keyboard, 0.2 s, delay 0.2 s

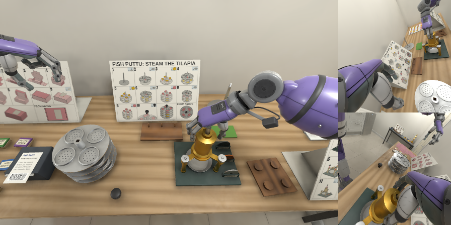R 121 417 272, 1 100 0, -100 1 4, 74, tips 14 2 124, 23 91 125, 6 91 125, -10 40 66. L -356 258 351, 0 100 0, -77 0 -64, 52, tips 15 -13 125, 24 -80 125, 6 -80 125, -10 -40 66. Base. Head 0 48. Camera 622, 0 74 67, 100 0 0

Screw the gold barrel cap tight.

R> q23 x2 thumb 0 1 0 index 0 -2 0 middle 0 -2 0 L> x1
